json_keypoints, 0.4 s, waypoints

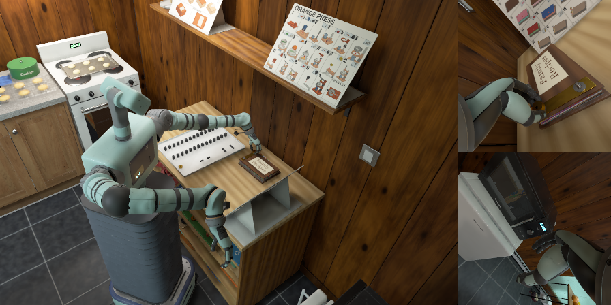R 532 -297 398, -16 -25 -96, 82 -57 1, 55, tips 13 6 105, 18 73 105, 4 74 106. L 407 649 61, 1 0 -100, -95 32 -1, 15, tips 13 -26 104, 21 -53 105, 4 -54 106. Base. Camera 742 -888 1391, -23 72 -65, 94 33 3
{"right": {"points": [551.8, -267.5, 512.8, 501.7, -276.1, 397.9, 563.2, -318.6, 398.6], "thumb": [12.9, 6.0, 104.5], "index": [17.6, 73.1, 105.5], "middle": [3.8, 73.5, 105.6]}, "left": {"points": [406.4, 649.3, 180.9, 390.4, 655.0, 60.8, 423.7, 643.7, 61.0], "thumb": [13.1, -25.9, 104.2], "index": [20.5, -52.8, 104.9], "middle": [4.4, -54.5, 105.5]}, "base": [0.0, 0.0, 0.000]}

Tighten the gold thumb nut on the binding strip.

{"right": {"points": [552.2, -267.1, 512.8, 502.0, -275.6, 397.8, 563.6, -318.2, 398.5], "thumb": [12.9, 5.8, 104.5], "index": [17.6, 73.3, 105.5], "middle": [3.8, 73.7, 105.7]}, "left": {"points": [406.5, 649.6, 180.8, 389.5, 655.5, 60.8, 424.3, 643.8, 60.9], "thumb": [12.7, -24.4, 104.4], "index": [20.3, -54.1, 105.1], "middle": [4.4, -55.8, 105.8]}, "base": [0.1, 0.0, 0.000]}
